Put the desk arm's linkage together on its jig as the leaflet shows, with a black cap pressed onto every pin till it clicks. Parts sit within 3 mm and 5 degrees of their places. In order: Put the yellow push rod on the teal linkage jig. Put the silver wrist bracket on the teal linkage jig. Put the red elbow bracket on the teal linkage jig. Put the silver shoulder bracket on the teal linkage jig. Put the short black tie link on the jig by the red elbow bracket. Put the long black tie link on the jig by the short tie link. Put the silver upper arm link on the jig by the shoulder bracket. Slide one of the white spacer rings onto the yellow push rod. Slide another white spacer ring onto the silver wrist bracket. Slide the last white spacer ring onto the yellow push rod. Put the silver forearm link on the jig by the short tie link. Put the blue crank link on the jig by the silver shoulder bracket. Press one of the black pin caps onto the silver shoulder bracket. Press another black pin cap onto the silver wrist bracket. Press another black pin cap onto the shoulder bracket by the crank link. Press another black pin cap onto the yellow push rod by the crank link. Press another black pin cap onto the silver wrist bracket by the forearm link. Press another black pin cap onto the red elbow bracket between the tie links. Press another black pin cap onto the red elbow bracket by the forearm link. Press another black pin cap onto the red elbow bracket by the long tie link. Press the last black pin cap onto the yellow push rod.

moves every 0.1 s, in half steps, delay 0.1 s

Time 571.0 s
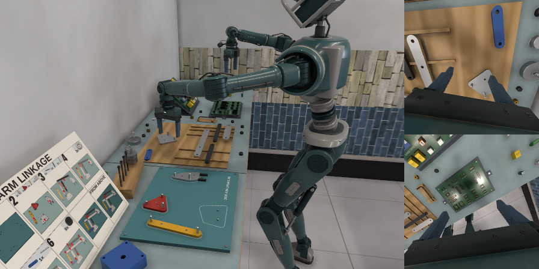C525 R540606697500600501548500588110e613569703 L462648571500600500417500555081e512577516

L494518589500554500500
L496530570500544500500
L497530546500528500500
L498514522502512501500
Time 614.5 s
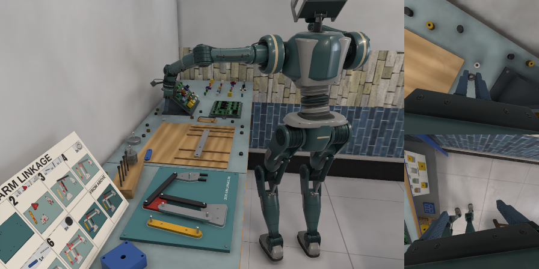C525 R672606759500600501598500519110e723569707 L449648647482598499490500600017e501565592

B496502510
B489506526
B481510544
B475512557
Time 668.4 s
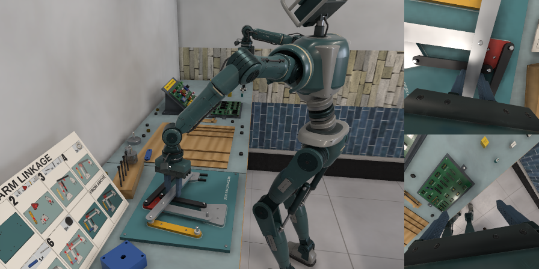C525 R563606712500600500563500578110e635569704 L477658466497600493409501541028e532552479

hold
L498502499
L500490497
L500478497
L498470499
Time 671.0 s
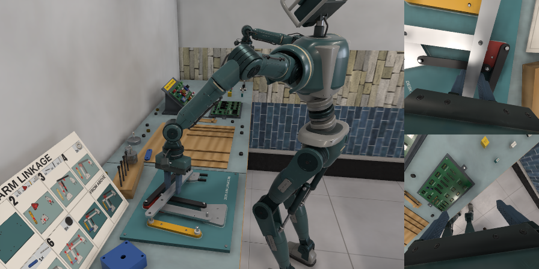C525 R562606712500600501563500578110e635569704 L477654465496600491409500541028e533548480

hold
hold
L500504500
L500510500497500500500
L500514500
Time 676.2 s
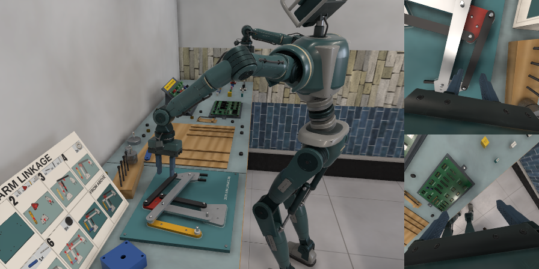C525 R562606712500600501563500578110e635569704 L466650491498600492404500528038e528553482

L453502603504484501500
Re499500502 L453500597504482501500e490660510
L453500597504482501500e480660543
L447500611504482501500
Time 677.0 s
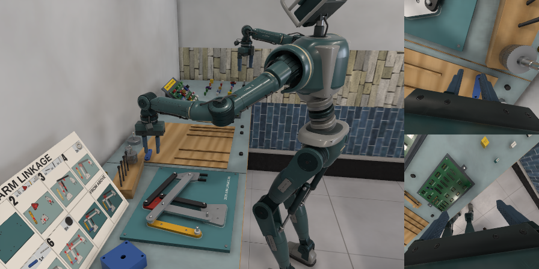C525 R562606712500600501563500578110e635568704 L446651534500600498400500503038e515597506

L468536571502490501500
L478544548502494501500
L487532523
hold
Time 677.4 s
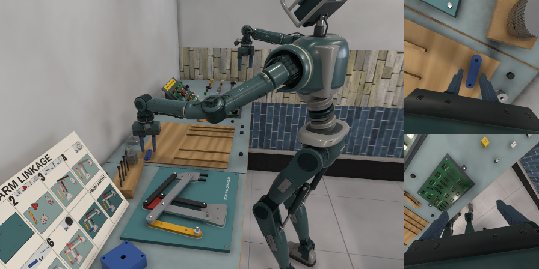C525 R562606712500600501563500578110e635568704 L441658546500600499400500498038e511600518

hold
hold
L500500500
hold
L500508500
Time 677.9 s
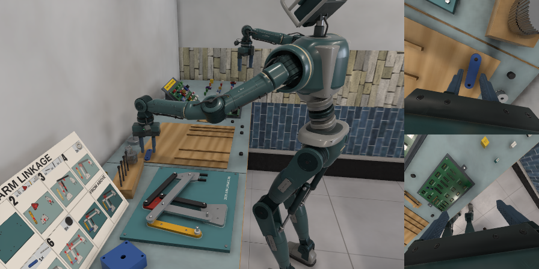C525 R562606712500600501563500578110e635568704 L441658546499600499400499498038e512600518

L497524500503500500500
L497528500503502500478
L499516502
hold
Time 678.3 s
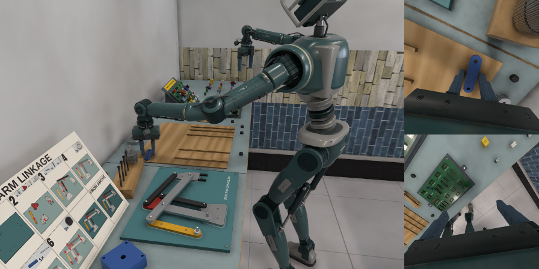C525 R562606712500600501563500578110e635568704 L441663546499600500400499499025e512601520

L500502500
hold
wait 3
L500480500500504500500
L500460503500514500500
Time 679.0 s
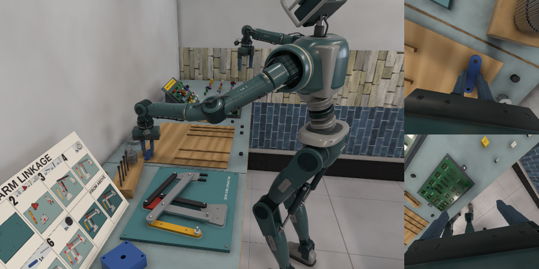C525 R562606712500600501563500578110e635568704 L441661546499600500400499500023e512600519

L501454506500532500500
L504460508500548500500
L507466508500554500500
L505468509500554500500
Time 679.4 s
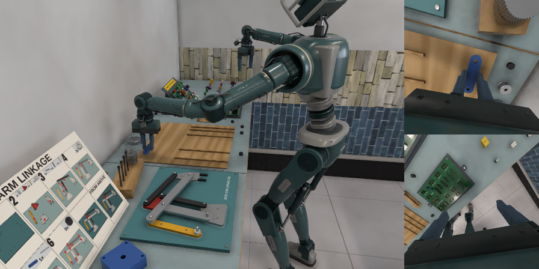C525 R562606712500600501563500578110e635568704 L441653547499600500403499526023e511597516

L504474508500542500500
L502480507501530498500e499498502
L503492502501516498500
L502498501
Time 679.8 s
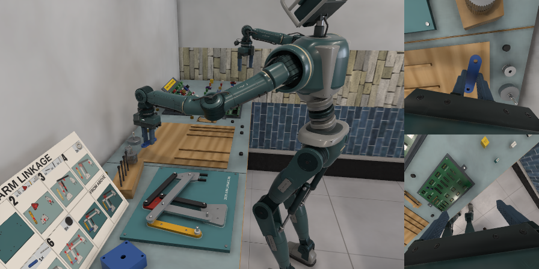C525 R562606712500600501563500578110e635569704 L442648549499600501414499552023e511596516

hold
hold
hold
B500501506
B499502517
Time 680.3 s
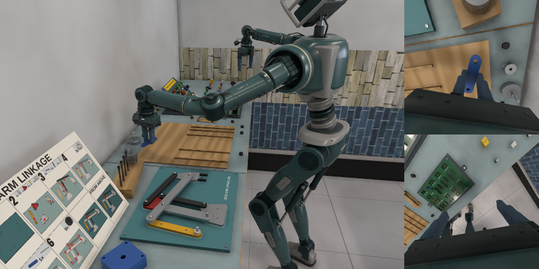C525 R562606712500600501563500578110e635568704 L442648548499600501415499552023e511596515

B499503531
B498505543
B498506553
B498507561
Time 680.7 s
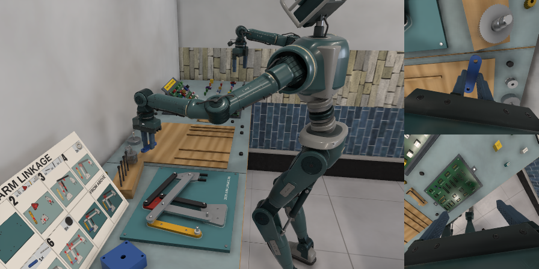C525 R548606703500600500555500584110e619569702 L445648528499600500410499543023e518596500

B498507568
B497508574
B497508577
B497508577
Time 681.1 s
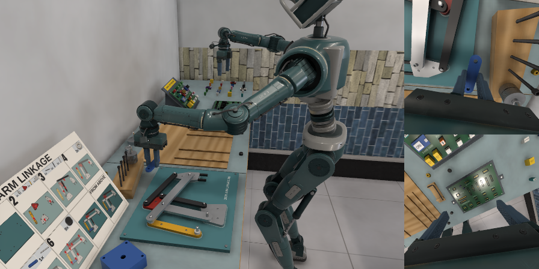C525 R522606681500600500536500593110e590569695 L458648489499600500403499523023e536596475

L500500500498500499500 B497508576
B497508573
B498507568
B498506560
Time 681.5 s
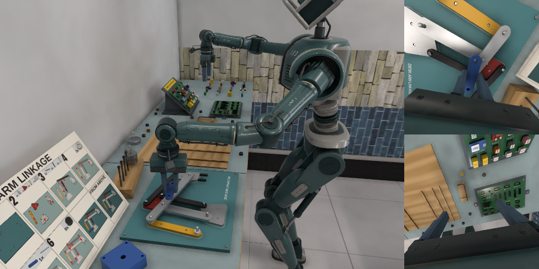C525 R500606652500600500514500599110e564568681 L481649450500600500400500501023e559596455

B498505550
B498504540
B499503528
B500502516
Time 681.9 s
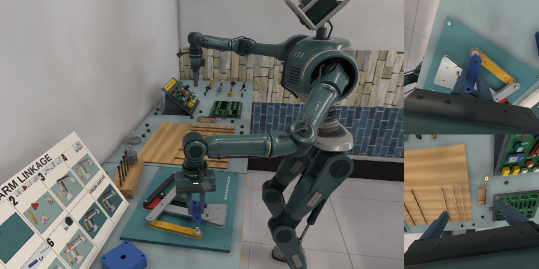C525 R490606631500600500500500600110e551568670 L499649429500600500401500487023e574596446

hold
hold
hold
hold
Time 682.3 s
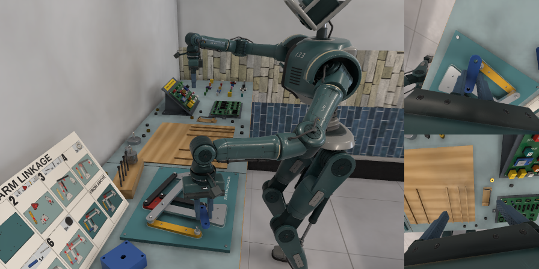C525 R489606629499600500498500600110e550568670 L501648427500600500401500485023e575596446

hold
L499502504500516500500
L500504510500534500500
L500506513500552500500
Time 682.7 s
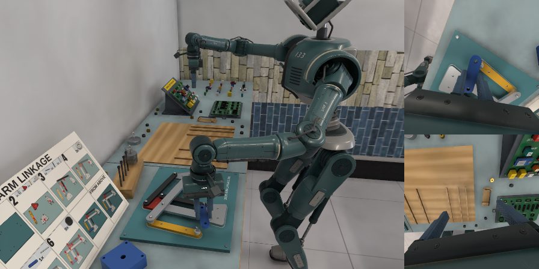C525 R489606629499600500498500600110e550569670 L501649427500600500400500493023e575596445

L498508516499560502500
L498512516499558502500
L499514512500548500500
L501510506500528500500
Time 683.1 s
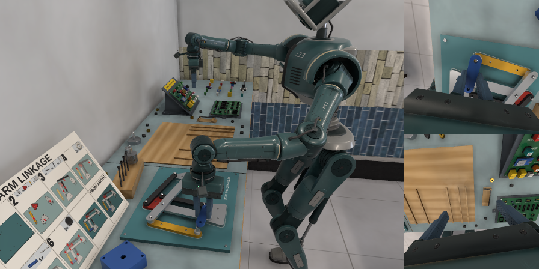C525 R489606629499600500498500600110e550569670 L501651430499600499406500534023e576596445

hold
hold
L500498500
hold
hold
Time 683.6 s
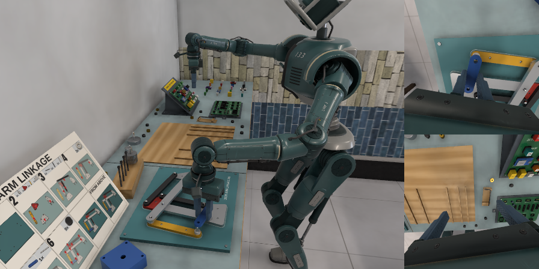C525 R489606629499600500498500600110e550569670 L501652431499600499409500541023e576597445

L498498499
hold
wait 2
L497498500501502498500
L494496498504502498500
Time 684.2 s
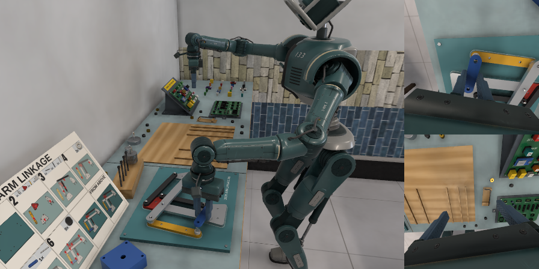C525 R489606629499600500498500600110e550569670 L501652431499600499409500542023e575596445

hold
L497498500500500500500
hold
hold
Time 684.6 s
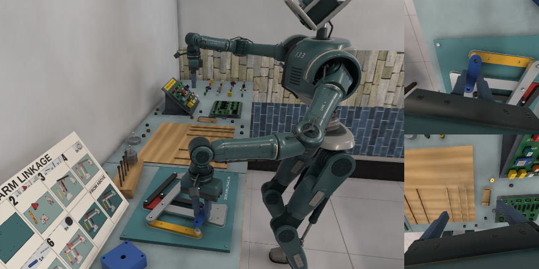C525 R489606628499600500498500600110e550569670 L500651430500600500409500542023e574596446

L502506501
L502512501
L501514498
L500514500
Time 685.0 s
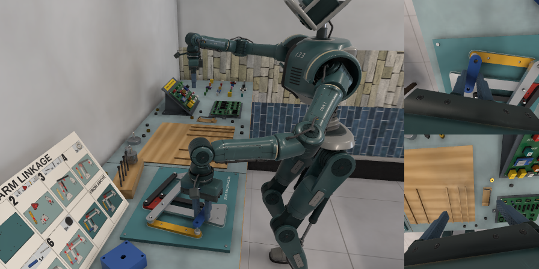C525 R489606628499600500498500600110e550569670 L500653431500600500409500542023e574597446

L500514500
L500514500
L500516500
L500514500
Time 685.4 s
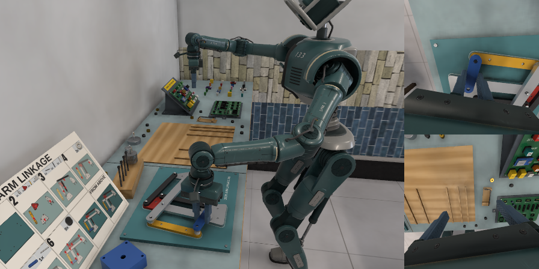C525 R489606628499600500498500600110e550569670 L500656430500600500409500542023e574598447

hold
L500502500
hold
hold
L500500500499500502514
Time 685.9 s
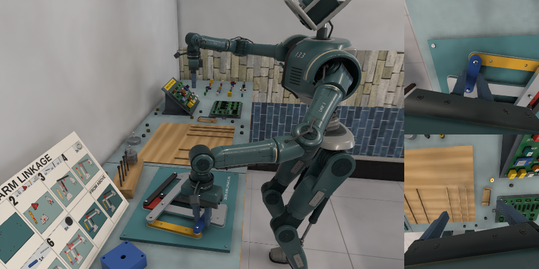C525 R489606629499600500498500600110e550569670 L500657430500600500409500542023e574598447

L500500500499500502509
hold
hold
L500496500
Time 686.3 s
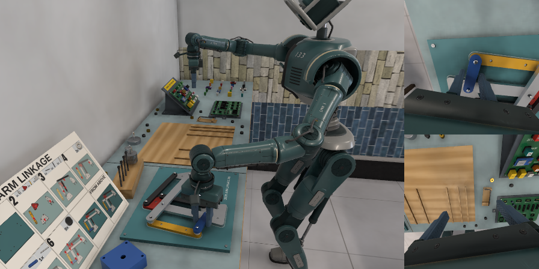C525 R489606629499600500498500600110e550569670 L500657431499600500409499542032e575598447

L502478504
L503460512500502500500
L512462537500510500500
L521476564500516497500
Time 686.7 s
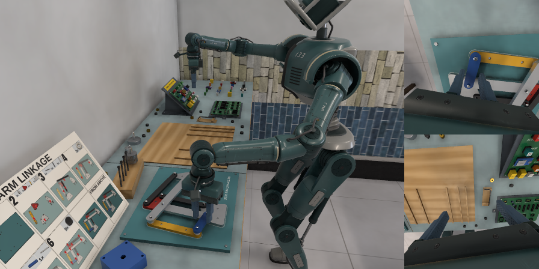C525 R489606629499600500498500600110e550569670 L501652433499600500410499543032e577596444

L529488580500520497500e531512489
L532494590500524500500
L535498595500526500500
L536500601501526498500
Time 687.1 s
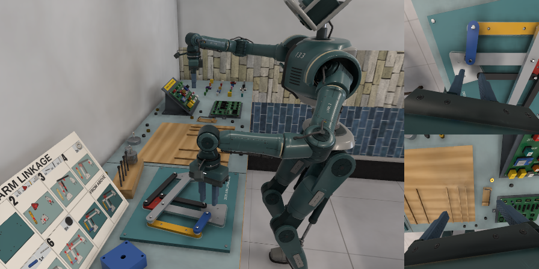C525 R489606629499600500498500600110e550569670 L508649453499600499419500559032e583598442

L536502601501524498500
L536502601501524498500
L535502603501526498500
L535502603501526498500
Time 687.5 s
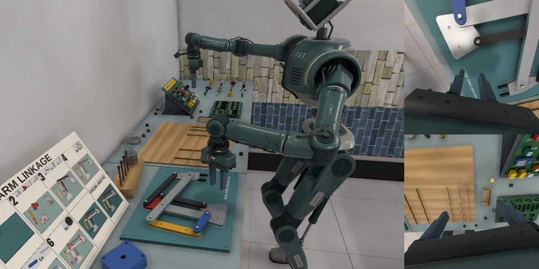C525 R489606629499600500498500600110e550569670 L515649472499600499430500571032e584601442

L534502600500526500500e488528521
L536502601500526500500
L536502601501526498500
L533500601501526498500e468518528
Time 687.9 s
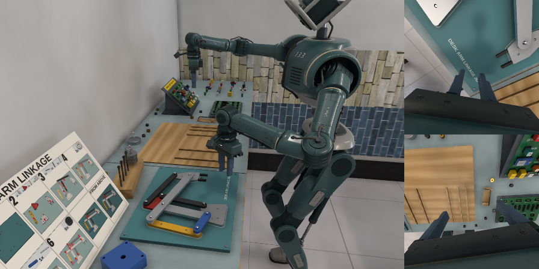C525 R489606628499600500498500600110e550568670 L523649494499600499445500584032e581606448

L533500601502524501500e461508528
L534500600500524500500e454500530
L534500600501526498500e447498535
L533500601501526498500e444498543
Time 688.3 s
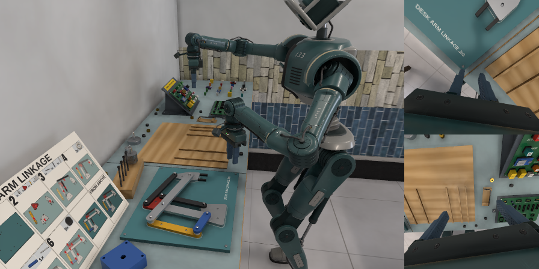C525 R489606629499600500498500600110e550568670 L531649515499600499462500592032e571607455

L534502600501524498500e442496549
L532506596500524500500e446500554
L532514590502522501500e450500558
L528524582503520500500e462506556
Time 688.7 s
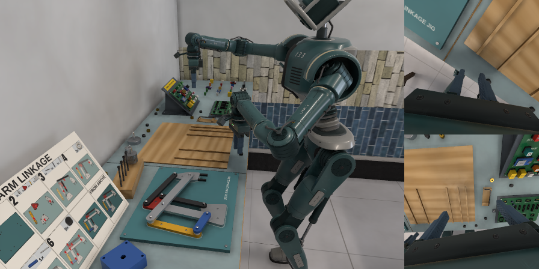C525 R489606629499600500498500600110e550569670 L539650536499600499480500598032e559607466

L521538562501516498500
L514546541500510500500
L508532519
L504510505
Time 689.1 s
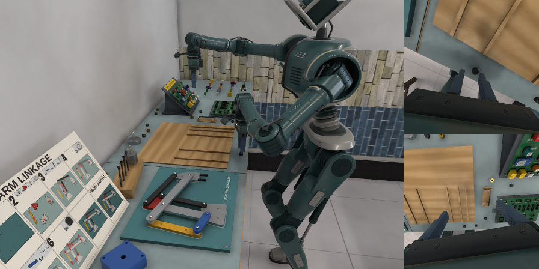C525 R489606629499600500498500600110e550568670 L543658548499600500489500599032e557611474

L500500500
hold
L500502500
L499508502501502498500
L498516503503502500500
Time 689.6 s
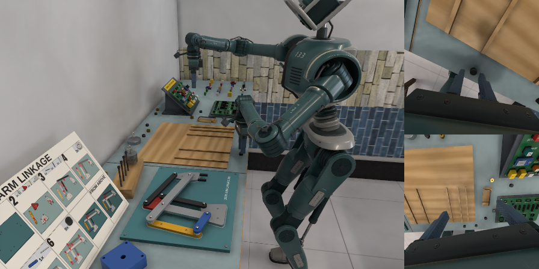C525 R489606629499600500498500600110e550568670 L543659548499600500489500599032e557611474

L496520505
L498520503502500501476
L499512504
L500506500
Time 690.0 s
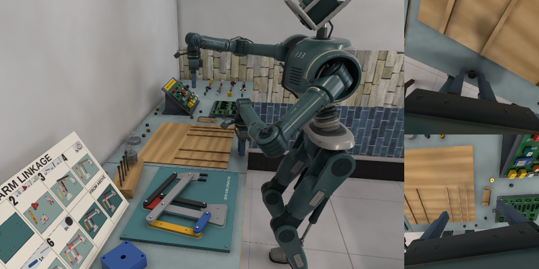C525 R489606629499600500498500600110e550568670 L543663549499600502490498600022e558612474

L500502500
hold
hold
L500478497
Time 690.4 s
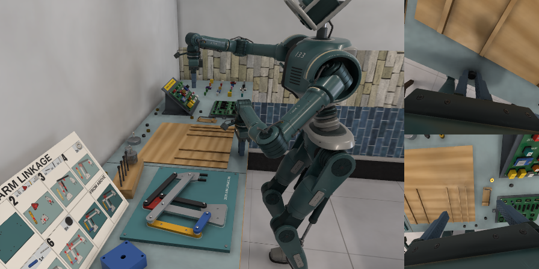C525 R489606629499600500498500600110e550568670 L542663549499600502490498600017e558612474

L496456492500496500500
L488450470500488500500
L478460447498480499500
L471472427498472499500
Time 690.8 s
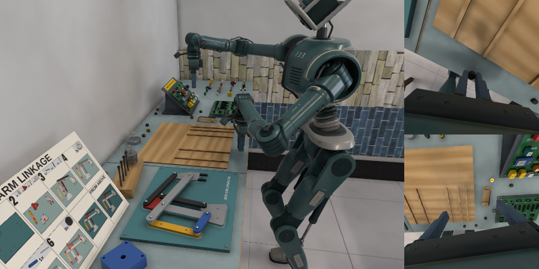C525 R489606629499600500498500600110e550568670 L540654543499600501482498598017e558608469

L465484415500466500500
L464492409500464500500
L463498408500462500500
L463500408500462500500
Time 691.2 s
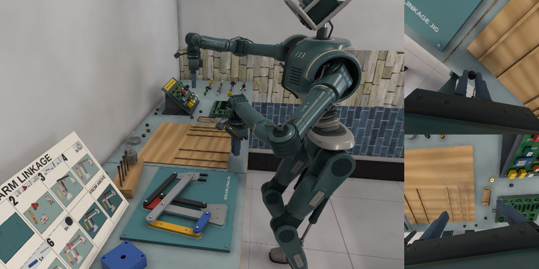C525 R489606628499600500498500600110e550568670 L532652524499600501457498590017e566602456

L461500407497464500500
L462498405497464500500
L462498405499462502500
L463500408500462500500
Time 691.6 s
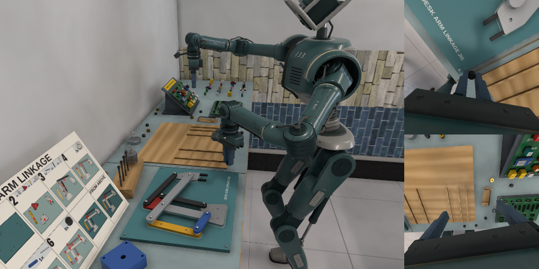C525 R489606629499600500498500600110e550568670 L523651504499600500434499575017e573597447

L463500408500464500500
L463500408499464502500
L464500406499464502500
L463498408500462500500
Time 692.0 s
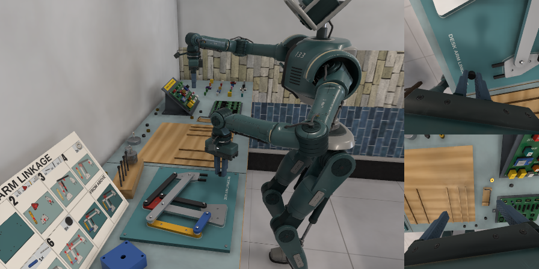C525 R489606629499600500498500600110e550568670 L515652484499600500416499554017e578593442

L461498407500462500500
L461498407497464500500
L464500409497464500500
L468500420500468500500
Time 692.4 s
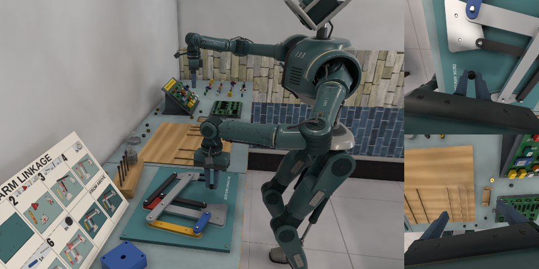C525 R489606629499600500498500600110e550568670 L506652464499600499404500529017e579591441

L473500434500474500500
L480498454499482502500
L489500471499488502500
L495500486
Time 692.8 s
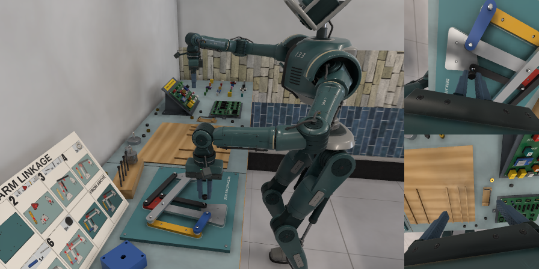C525 R489606629499600500498500600110e550568670 L502651453499600499401499514017e577591442

L498500496
hold
hold
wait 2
L500506500
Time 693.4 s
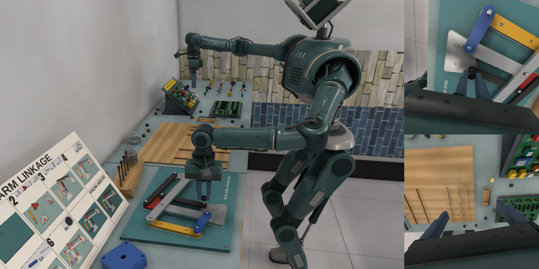C525 R489606629499600500498500600110e550568670 L502651453499600499401499514017e577591442

L499510502501500498500
L499514502
L500512500
L500514500
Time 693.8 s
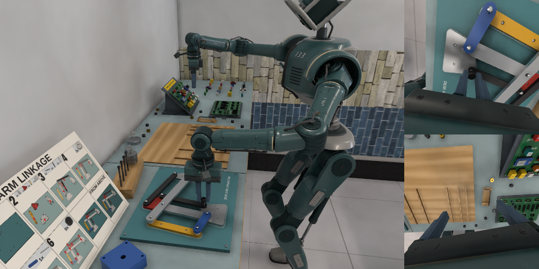C525 R489606629499600500498500600110e550568670 L502654453500600500401500514017e576592443

L500514500
L500514500
L500510500
L500506500
